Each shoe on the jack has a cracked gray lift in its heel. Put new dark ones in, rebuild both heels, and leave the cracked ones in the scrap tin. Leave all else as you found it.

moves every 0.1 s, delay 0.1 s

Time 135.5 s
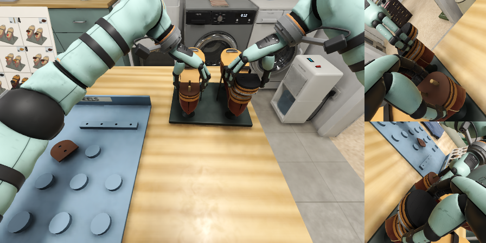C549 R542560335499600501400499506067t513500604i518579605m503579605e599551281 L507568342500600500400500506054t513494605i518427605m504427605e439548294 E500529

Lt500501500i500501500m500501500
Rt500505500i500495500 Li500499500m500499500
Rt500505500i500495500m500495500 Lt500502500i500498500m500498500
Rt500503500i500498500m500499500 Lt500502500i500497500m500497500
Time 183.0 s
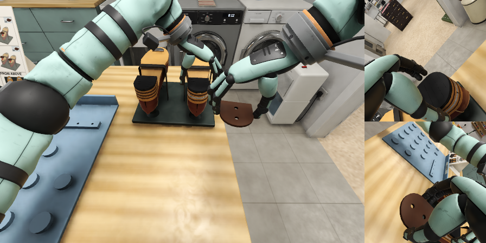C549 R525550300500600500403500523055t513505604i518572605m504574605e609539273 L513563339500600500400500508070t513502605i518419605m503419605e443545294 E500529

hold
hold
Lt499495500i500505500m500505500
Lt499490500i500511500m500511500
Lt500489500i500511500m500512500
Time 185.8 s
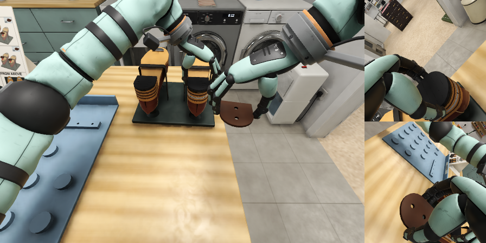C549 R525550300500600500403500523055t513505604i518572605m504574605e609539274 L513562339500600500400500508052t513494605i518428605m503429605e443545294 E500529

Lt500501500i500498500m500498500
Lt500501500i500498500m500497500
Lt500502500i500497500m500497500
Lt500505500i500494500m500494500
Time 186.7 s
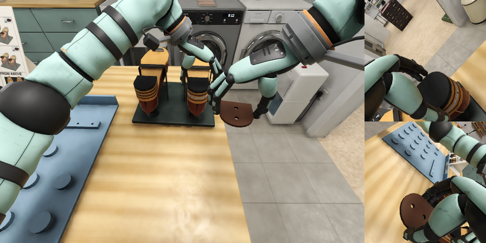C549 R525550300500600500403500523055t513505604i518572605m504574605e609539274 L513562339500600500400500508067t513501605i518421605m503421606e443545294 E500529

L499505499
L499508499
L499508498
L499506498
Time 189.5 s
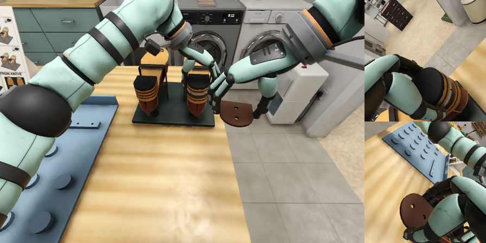C549 R525550300500600500403500523055t513506604i517572605m504573605e609539273 L513564339500600500400500508054t513495605i518429605m503429605e443546294 E500529

L499491498
L498491499
L498490499
R498499501 L494489498
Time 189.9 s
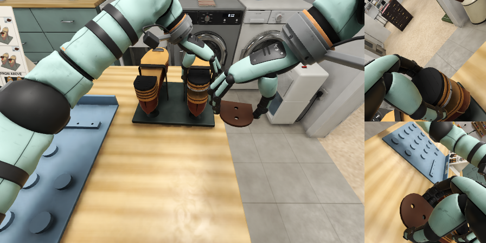C549 R525550300500600500403500523055t513506604i517572605m504573605e609539273 L513561339500600500400500508054t513495605i518429605m503429605e444544294 E500529

R497499506 L487491497
R494499513501499500500 L478495497
R490500522501498500500 L470497497
R488501528501497500500 L465498496
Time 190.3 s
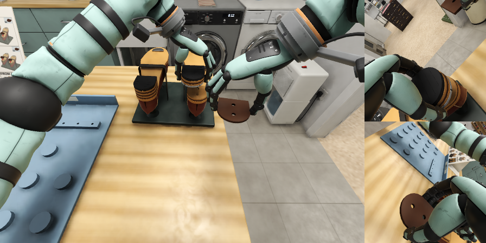C549 R524551304500600501402500522055t513506604i517572605m504573605e607540275 L507558339500600501400500508054t513495605i518429605m503429605e439543294 E500529

R488500530501497500500 L462498496
R488500531501497499500 L462499496499500500500
R488501531502497499500 L463499495
R488501531502497500500 L465498496
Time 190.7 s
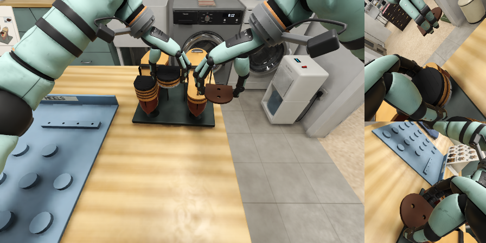C549 R520551317500600501401500517055t513506604i517572605m504573605e598541282 L492558338500600501400500508054t513495605i518429605m503429605e426545292 E500529

R489501532502498500500 L469498496
R489500530502498500500 L477500497
R489500527502498500500 L486504498
R492501522501498500500t499506500i500495500 L494505498
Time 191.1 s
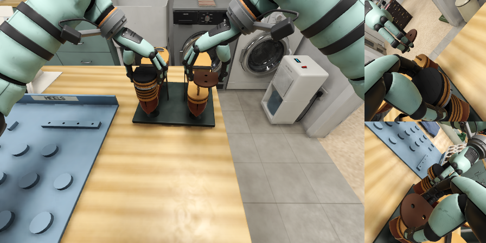C549 R515552332501600502401500513055t513506604i517572605m504573605e587542288 L479559337500600500400500508054t513496605i518429605m503429605e416547289 E500529

R496502514501499500500 L499504498
R498506506502499500500 L500502498
R499512501
R500515499
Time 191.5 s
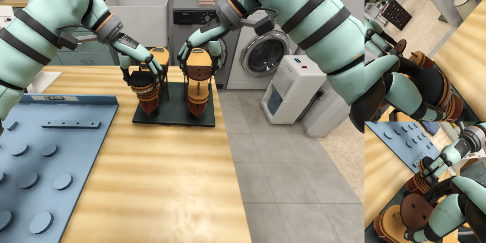C549 R512554339501600503401500510055t512506604i517572605m504573605e580542290 L477561337500600500400500508054t513495605i518429605m503429605e415548289 E500529

R501513499
R501507499
R500502498
R500499498
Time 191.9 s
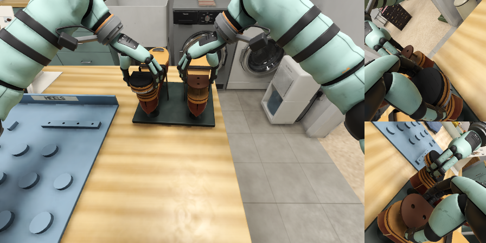C549 R512560339501600504401500510055t512506604i517572605m504573605e581546290 L477561337500600500400500508054t513495605i518429605m503429605e414548289 E500529

hold
hold
hold
L501498499
L501499499
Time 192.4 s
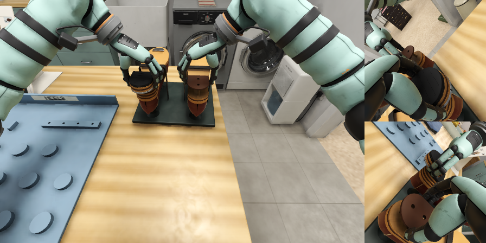C549 R512561339501600504401500510055t512506604i517572605m504573605e581546290 L477561337500600500400500508054t513495605i518429605m503429605e415548289 E500529

L501499499
hold
hold
R501501499t501506500
R502503498500501500500
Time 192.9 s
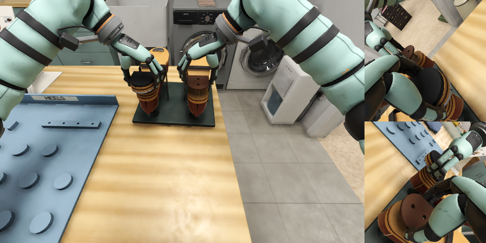C549 R512561339501600504401500510055t512506604i517572605m504573605e581546290 L477561337500600500400500508054t513496605i518429605m503429605e415548289 E500529

R502502498
R501501499
R500501499
hold
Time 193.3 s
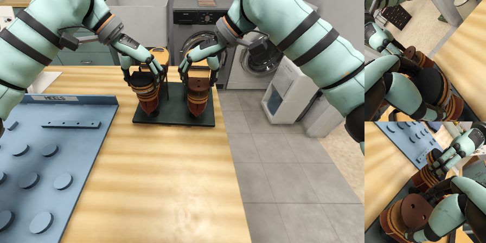C549 R513562339501600504401500511055t513506604i517572605m504573605e582547289 L477561337500600500400500508054t513496605i518429605m503429605e415548289 E500529

hold
hold
R501500499
hold
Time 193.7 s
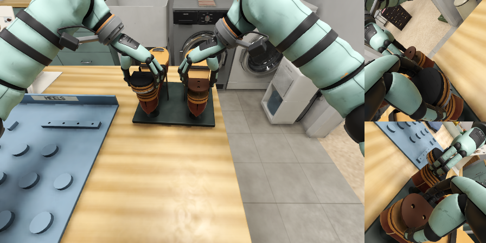C549 R513563339501600503401500511055t513506604i517572605m504573605e582548289 L477561337500600500400500508054t513496605i518429605m503429605e415548289 E500529

hold
hold
R500500498 Lt500497500i500502500m500501500
R500503498 Lt500501500i500501500m500501500
R500505498 Li500499500m500499500
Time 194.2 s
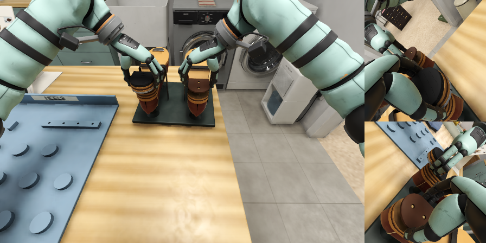C549 R513563339501600503401500511055t513506604i517572605m504573605e582548289 L477561337500600500400500508054t513496605i518429605m503429605e415548289 E500529

R500505499 Lt500502500i500498500m500498500
R500505499 L500496498t500502500i500497500m500497500
R500505498 L500494498t500503500i500497500m500496500
R500502498 Lt500504500i500494500m500494500
